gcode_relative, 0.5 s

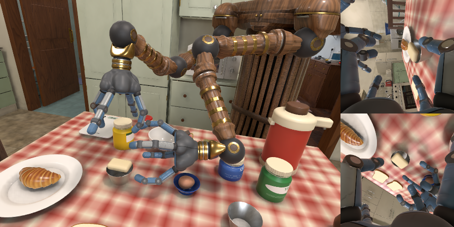R 881 111 195, 17 19 -97, -70 71 1, 95, tips 0 -58 179, 146 0 158, 0 57 179, -146 0 158. L 833 189 128, 80 -59 -11, -49 -52 -70, 143, tips 0 82 179, 81 0 179, 0 -81 179, -81 0 179. Camera 1052 665 493, -51 -76 -40, -84 54 6

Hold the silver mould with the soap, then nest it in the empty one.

T1 G91 G1 X0.4 Y0.3 Z-2.5 A-0.1 B0.5 C0.2 S95.0
T2 G91 G1 X4.6 Y-3.1 Z-5.5 A-0.1 B-0.2 C0.0 S144.0
